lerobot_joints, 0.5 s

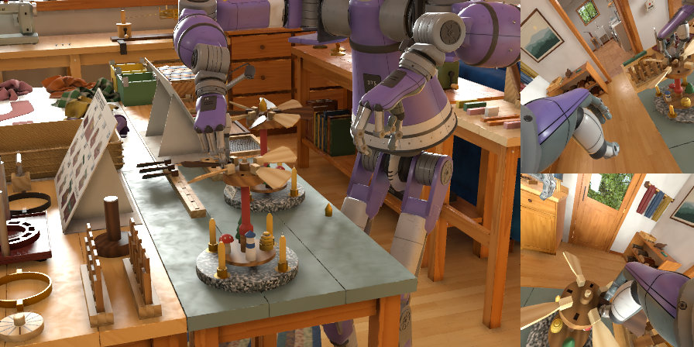R joints 111 32 -103 89 79 -39 35, 569 -11 243, -7 16 -98, 84 54 3, 1, tips 15 36 124, 16 58 125, 6 45 63, -10 42 56. L joints 105 75 -79 103 85 -59 10, 517 324 327, 1 -2 -100, -94 34 -2, 44, tips 15 -17 124, 23 -76 125, 7 -76 125, -10 -40 66. Torso joints 481. Base. Camera 1581 1000 701, -70 -63 -32, -67 75 -2
{"right_j1.pos": 110.7, "right_j2.pos": 31.6, "right_j3.pos": -103.1, "right_j4.pos": 89.3, "right_j5.pos": 78.7, "right_j6.pos": -39.2, "right_j7.pos": 35.2, "right_grip.pos": 1, "right_thumb_x.pos": 14.8, "right_thumb_y.pos": 35.7, "right_thumb_z.pos": 123.6, "right_index_x.pos": 15.9, "right_index_y.pos": 58.0, "right_index_z.pos": 124.8, "right_middle_x.pos": 6.1, "right_middle_y.pos": 45.0, "right_middle_z.pos": 63.5, "right_ring_x.pos": -9.9, "right_ring_y.pos": 42.4, "right_ring_z.pos": 56.2, "left_j1.pos": 104.6, "left_j2.pos": 74.8, "left_j3.pos": -79.0, "left_j4.pos": 103.2, "left_j5.pos": 84.6, "left_j6.pos": -58.7, "left_j7.pos": 9.9, "left_grip.pos": 46, "left_thumb_x.pos": 15.1, "left_thumb_y.pos": -17.3, "left_thumb_z.pos": 124.0, "left_index_x.pos": 23.5, "left_index_y.pos": -76.2, "left_index_z.pos": 124.9, "left_middle_x.pos": 6.5, "left_middle_y.pos": -76.4, "left_middle_z.pos": 124.9, "left_ring_x.pos": -9.9, "left_ring_y.pos": -40.2, "left_ring_z.pos": 65.5, "t1.pos": 481.4, "forward.pos": 0.0, "left.pos": 0.0, "turn_left.pos": 0.0}

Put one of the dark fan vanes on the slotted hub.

{"right_j1.pos": 110.9, "right_j2.pos": 31.7, "right_j3.pos": -103.1, "right_j4.pos": 89.4, "right_j5.pos": 78.8, "right_j6.pos": -39.4, "right_j7.pos": 35.2, "right_grip.pos": 10, "right_thumb_x.pos": 14.7, "right_thumb_y.pos": 29.6, "right_thumb_z.pos": 123.6, "right_index_x.pos": 15.3, "right_index_y.pos": 63.4, "right_index_z.pos": 124.9, "right_middle_x.pos": 6.0, "right_middle_y.pos": 44.4, "right_middle_z.pos": 63.6, "right_ring_x.pos": -9.9, "right_ring_y.pos": 42.4, "right_ring_z.pos": 56.1, "left_j1.pos": 104.6, "left_j2.pos": 74.8, "left_j3.pos": -79.0, "left_j4.pos": 103.3, "left_j5.pos": 84.6, "left_j6.pos": -58.7, "left_j7.pos": 9.9, "left_grip.pos": 46, "left_thumb_x.pos": 14.9, "left_thumb_y.pos": -17.4, "left_thumb_z.pos": 124.0, "left_index_x.pos": 23.5, "left_index_y.pos": -76.3, "left_index_z.pos": 124.9, "left_middle_x.pos": 6.5, "left_middle_y.pos": -76.4, "left_middle_z.pos": 124.9, "left_ring_x.pos": -9.9, "left_ring_y.pos": -40.3, "left_ring_z.pos": 65.3, "t1.pos": 481.4, "forward.pos": 0.0, "left.pos": 0.0, "turn_left.pos": 0.0}
